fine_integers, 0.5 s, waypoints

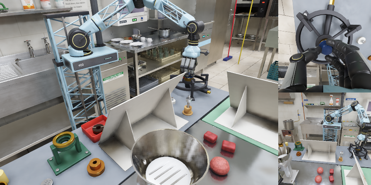R 632 496 125, 3 -7 -100, 22 -97 8, 31, tips 0 -21 174, 30 13 175, 0 33 180, -30 12 175. Camera 1333 -410 587, -72 50 -48, 59 80 -5
63235,49552,12479,30459,3425,279,3085,0,-2082,17436,3034,1287,17511,0,3333,17957,-3034,1228,17468

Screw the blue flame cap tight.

63679,49261,12084,28912,-10232,-305,1722,0,-1898,17415,3034,1326,17531,0,2993,17898,-3034,1299,17476
